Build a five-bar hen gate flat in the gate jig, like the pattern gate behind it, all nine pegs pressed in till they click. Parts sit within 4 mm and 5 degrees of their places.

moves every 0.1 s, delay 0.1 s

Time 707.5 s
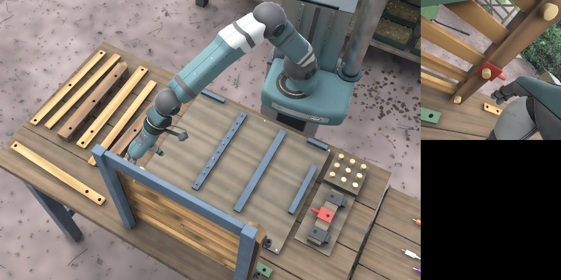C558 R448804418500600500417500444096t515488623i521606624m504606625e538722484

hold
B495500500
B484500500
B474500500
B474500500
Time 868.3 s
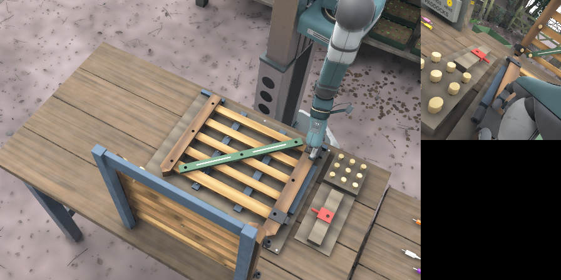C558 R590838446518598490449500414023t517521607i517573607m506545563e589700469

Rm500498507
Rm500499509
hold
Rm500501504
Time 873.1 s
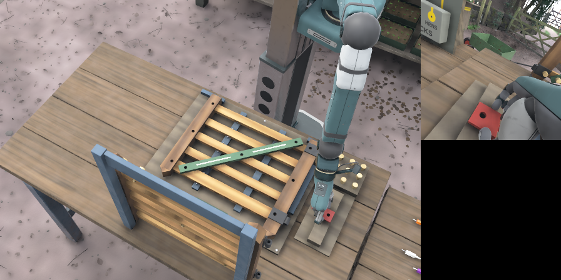C558 R589838390524596484448499415021t517522607i517572608m506544565e595710463

R481485511505489511500t500508497m500501499
R478489511506487512500
R479491510506489511500
R484494509504491508500
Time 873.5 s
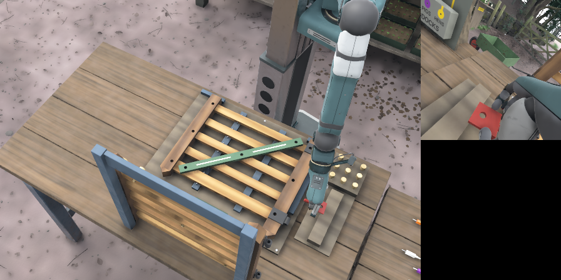C558 R582832394514599492459498409021t517522607i517572608m506544563e592703467

R491496505502495505500
hold
hold
hold
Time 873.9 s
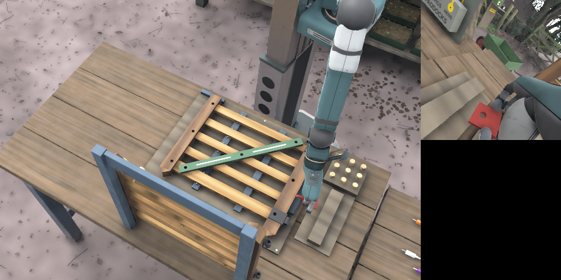C558 R576830397504600498469499405021t517522607i517572608m506545563e590701468

B497500499
B490500497
B480500493
B469500488
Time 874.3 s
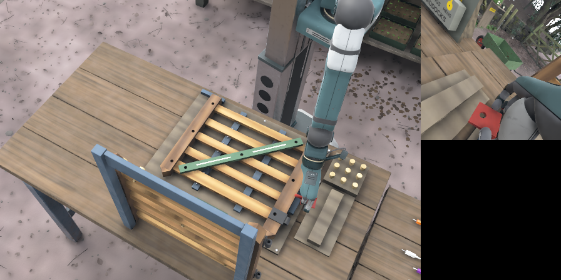C558 R573830399504600498469500405021t517522607i517572608m506545563e588701469

B459501483
B451501480
B444501480
R499499501 B438501479
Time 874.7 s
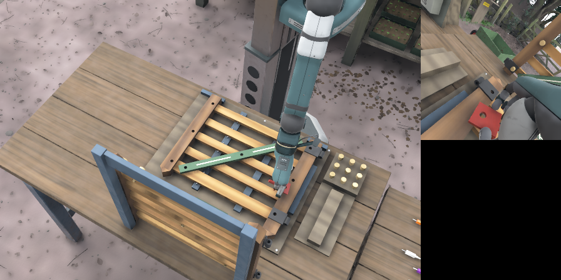C558 R552830413504600498464500407021t517522607i517572608m506545563e572701481

B435502476
B434502476
B433502477
B435501478
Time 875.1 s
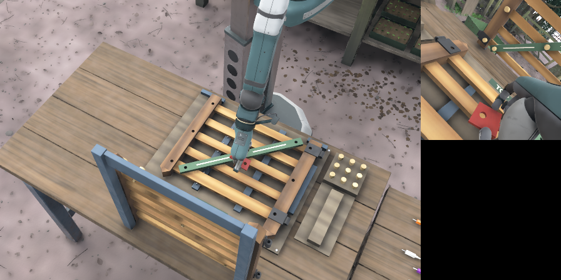C558 R520830435504600498457500409021t517522607i517572608m506545563e546701501

B439501479
B444501480
B452501482
R501500499 B461501486
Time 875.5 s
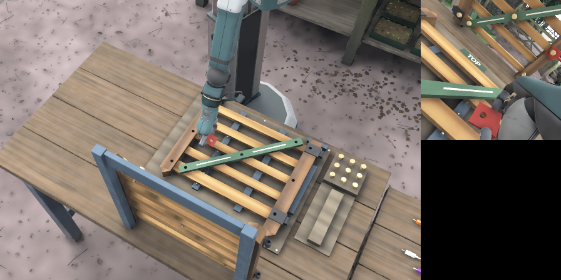C558 R493830458504600497452499412021t517522607i517572608m506545563e523701522

B470501490
B480500494
B491500498
hold
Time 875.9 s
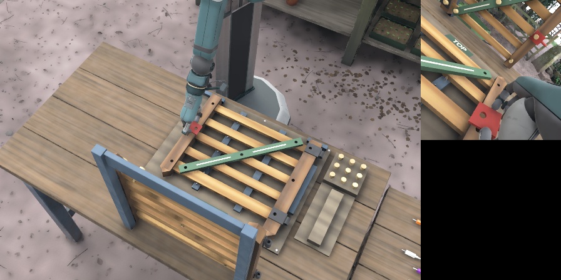C558 R482830468504600497449499414021t517522607i517572608m506545563e512701534

hold
R497506503 B500500500
R492512506501500501500
R492515505
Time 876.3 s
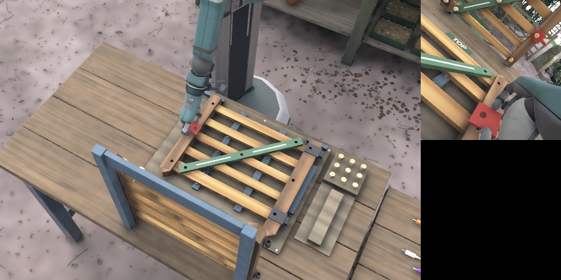C558 R482832469503600498449500414021t517522607i517572608m506545563e511701534

R495514503
R498511502
R500507501
hold
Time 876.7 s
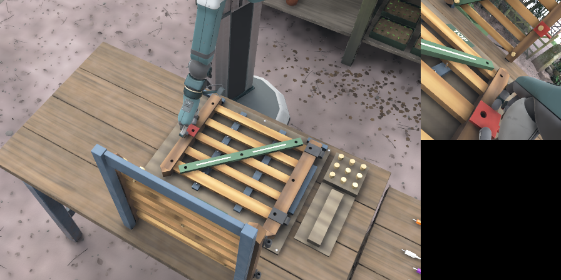C558 R480837470502600498449500414021t517522607i517572608m506545563e509706533

hold
hold
R500501500t500504499i500496499
Rt501500500i500499500
R500500500t500498500i500502500
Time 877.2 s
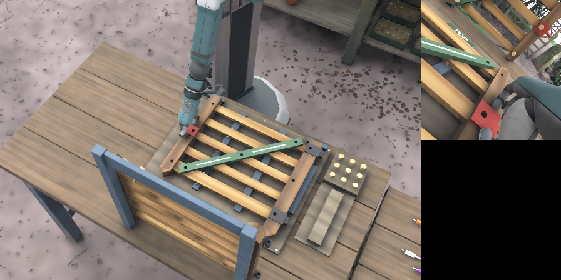C558 R480838470502600498449500414021t517522607i517572608m506545563e509707532

Rt500496500i500505500
Rt499494501i500507500m500499503
R500500500i499505500m500499506
Rt499497500
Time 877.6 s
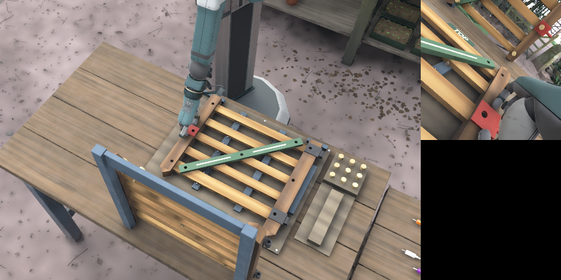C558 R480838470502600498449500414027t517518607i517576608m506544563e509707532

Rm500500506
Rm500500506
hold
Rm500500503
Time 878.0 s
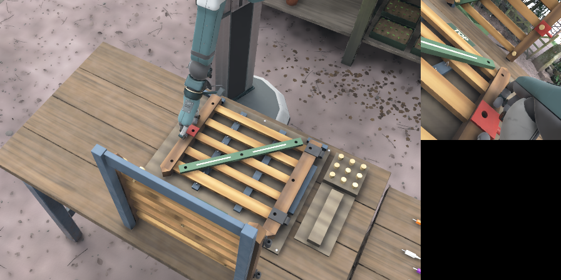C558 R480838470502600498449500414030t516516607i516579608m506543571e509707532

hold
hold
R500490500
R500481500
R500479501
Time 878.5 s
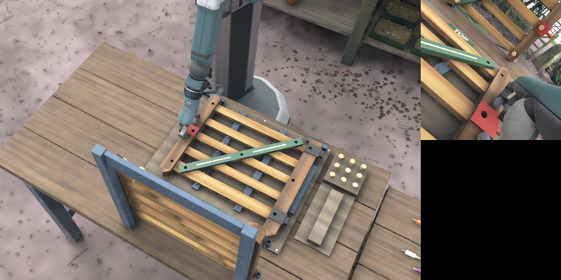C558 R480836470502600498449500414030t516516607i516579608m506543574e509706533

R500482500
R500489500
hold
R500499500
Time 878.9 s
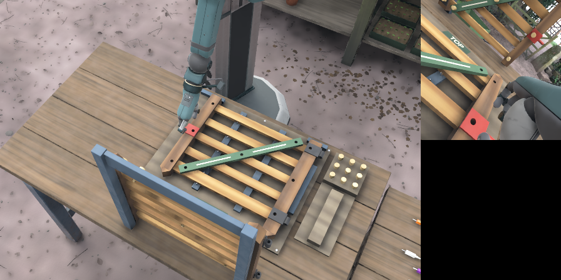C558 R480829470502600498449500414030t516516607i516579608m506543574e510700535

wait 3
Rt500500501i500501502m500500501
Rt501496508i501506510m499501512
Rt503487515i502516516m498512533
Rt499478515i505522514m499542547
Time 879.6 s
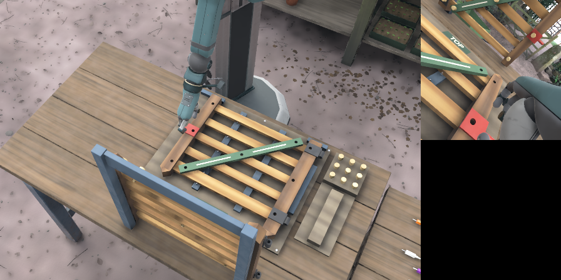C558 R480829470502600498449500414032t516515609i516581611m506543577e510700535

Rt499478508i507518506m501555538
Rm502550518
Rt499493499i504503499m502529503
hold
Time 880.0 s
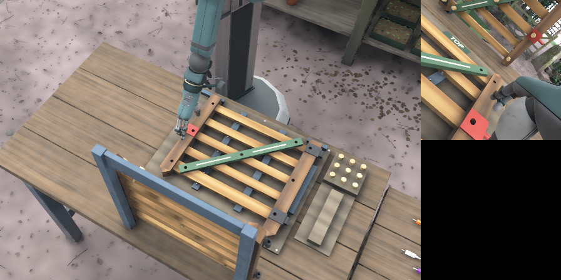C558 R480829470502600498449500414088t516493624i521604625m505587625e510700535

hold
R513500499500498500500t500514501i500492500m500490500
R528500498500495500500t500517501i500489500m500489500
R543499497500492500500t500515501m500489500
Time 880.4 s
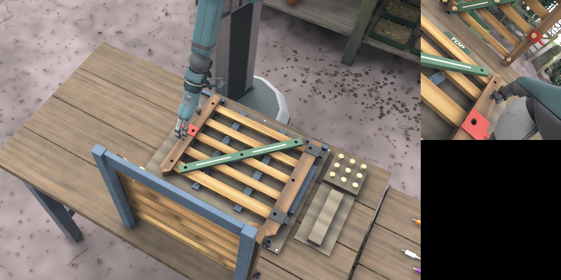C558 R482829470503600498450500413096t515491624i524602626m507604626e511699535

R553499497500489500500t500512500i500491499m500489500
R558500497500488501500t500513500i500489500m500488500
R559500497500488500500t500513500i500488500m500488500
R560500498501488500500t500511500i500488500m500488500
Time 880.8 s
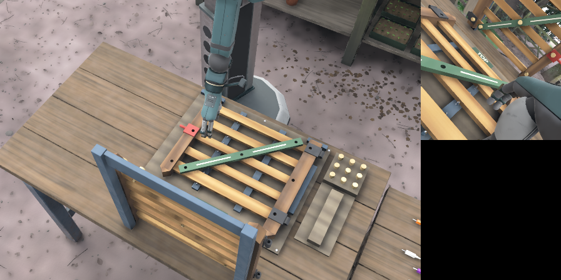C558 R503829469502600499464499407062t515510624i524587625m506588626e521696532

R561499498501487500500t500509500i500488500m500488500
R561499498500487500500t500508500i500489500m500488500
R561499497500487500500t500503499i500498500m500497499
R561500497500487500500t501520495i499490498m500490497
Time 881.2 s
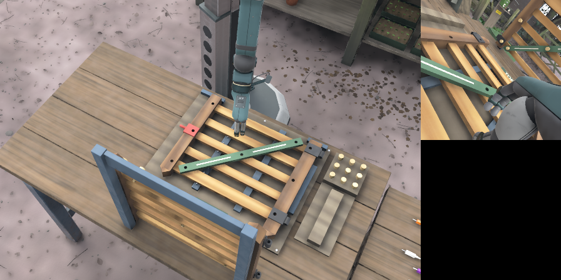C558 R528828468501600500482500402035t515522625i524572625m506573626e534695530

R560499498500487500500t500503499i500497499m500497499
R559499498500487500500t502519495i499488498m499488497
R557499498500488500500t499493502i501503501m500502501
R545500500500490500500t501510498i500495499m500495499
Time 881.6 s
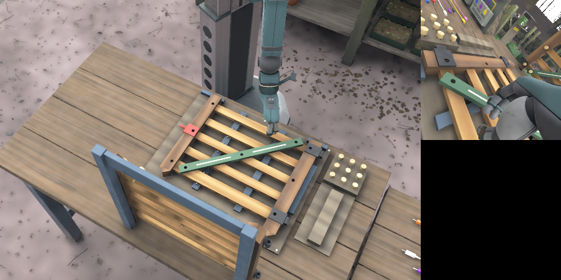C558 R550828467501600500499500400019t516533622i523566624m506567624e548694530

R533500500500493500500t499488503i501505501m501505502
R519500500
hold
hold
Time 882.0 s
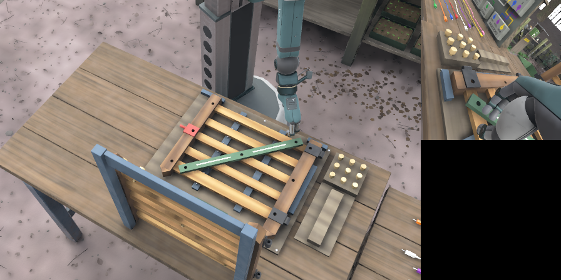C558 R567828466500600500513500401016t516533623i524564624m507565624e555695530

R501499500500500500500
hold
R500500500 B508500504
B523500509
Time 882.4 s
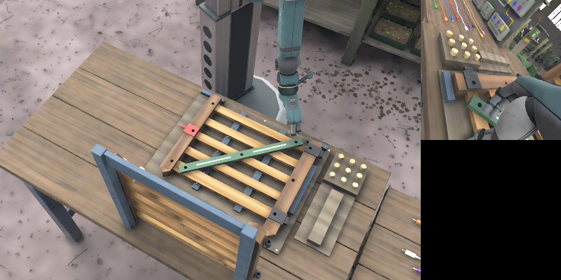C558 R568828466500600500513500401027t515526624i524567625m507568625e556695530

B538501516
B549501520
B554501521
B555501521
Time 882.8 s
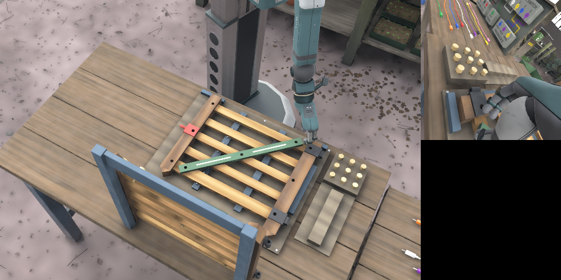C558 R583828457500600500517500401027t515526624i524567625m507568625e568695519

B550501521
B539501516
B525500510
hold
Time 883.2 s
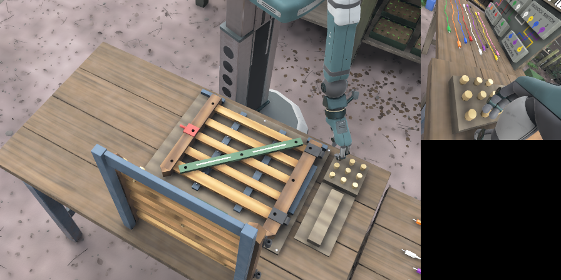C558 R607829443500600500523500403027t515526624i524567625m507568625e587695505

hold
hold
hold
hold
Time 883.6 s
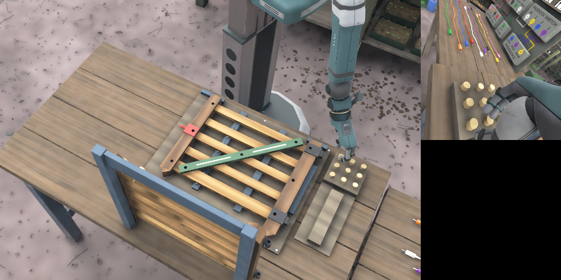C558 R608828442500600500523500403027t515526624i524567625m507568625e589695504

hold
hold
R503509501500499500500
R505518502
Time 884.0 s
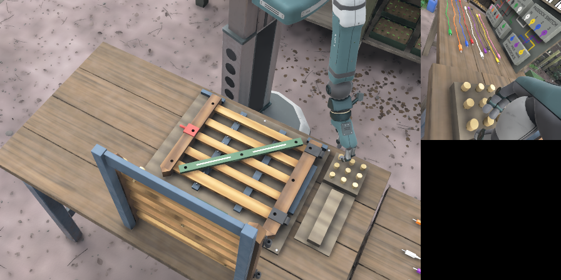C558 R608828442500600500523500403027t515526624i524567625m507568625e589695504

R504520501500499500500
R501516500
R500510501
hold
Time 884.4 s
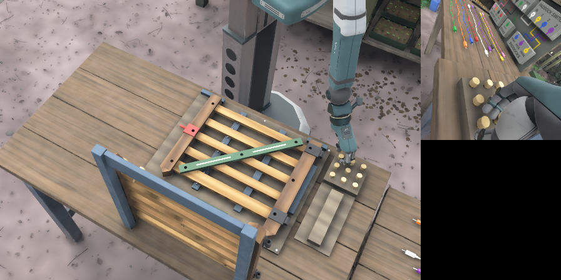C558 R610836442500600500525500403027t515526624i524567625m507568625e591701500

hold
hold
Rt500505500i500496500m500495500
hold
Rt500505500
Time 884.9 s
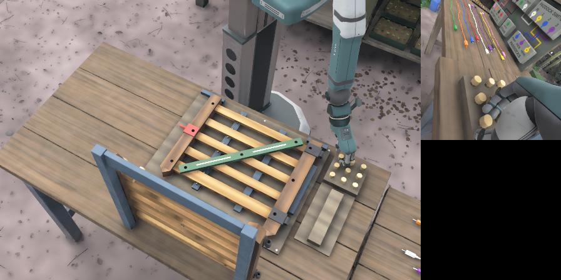C558 R610837443500600500525500403026t515526624i524567625m507567625e591702500

Rt500504500i500496500m500496500
Rt500504499i499499500m499498500
Rt502519493i498491497m499491496
Rt500507498i499497499m500497499
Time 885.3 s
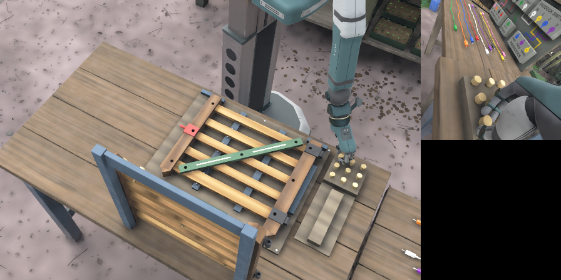C558 R610837443500600500525500403016t515532624i524562625m507562625e591702500

Rt502518493i499490497m500490496
Rt503531485i498483494m499484492
Rt505537480i497480492m498481490
Rt504534482i497482492
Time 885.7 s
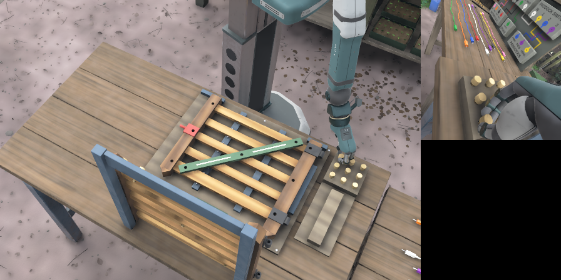C558 R610837443500600500525500403009t516536623i523560625m507560624e591702500

Rt503528486i497485493m501483491
Rt499516492i498491496m506487494
Rt498509496i497493498m506490496
Rt496504499i498496499m505492497
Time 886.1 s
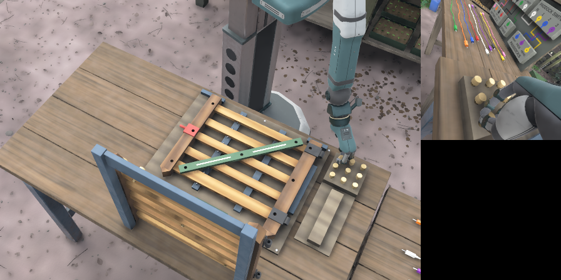C558 R610836443500600500525500403000t521546620i525557624m501560625e591702500

R500493499t496500500i498498499m504493497
R498481500t495497501i498499499m503493497
R488471503500502500500t497498502i498500501m503490497
R472466508500505500500t498501500m500493498
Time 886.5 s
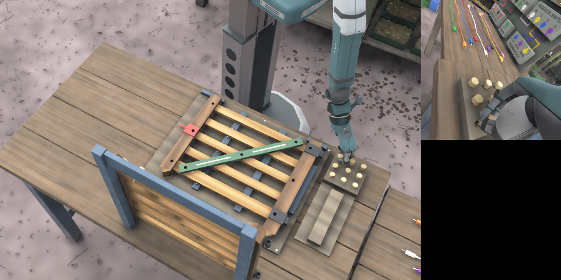C558 R609833443500600500524500403004t518541622i524556623m506564626e590698502

R459467508500508500500t498491503i501504502m500503502
R452471502500510500500m500504501
R451477489501511500500
R464487484501508500500i500501500
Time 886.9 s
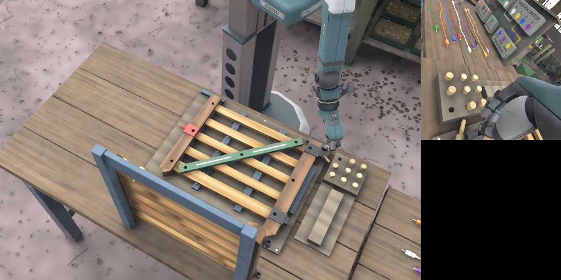C558 R594819445500600499514499401008t515536624i524559625m506559625e581686509

R484496490t500499500
R496500497500500501500
hold
hold
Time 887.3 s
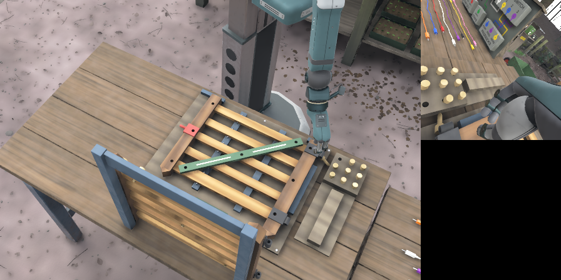C558 R585816441500600500507500400012t515533624i524560625m506560625e577684509

R500500500
hold
hold
hold
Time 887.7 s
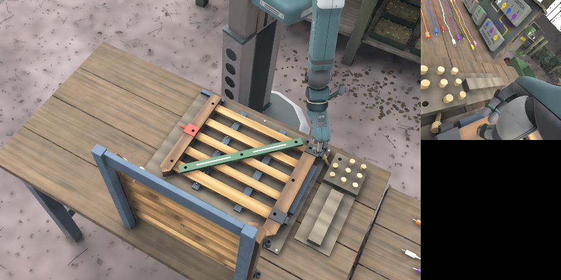C558 R585816441500600500507500400012t515533624i524560625m506560625e577684509

hold
hold
R509506497500498500500t500493500i500508500m500508500
R519514493500497500500
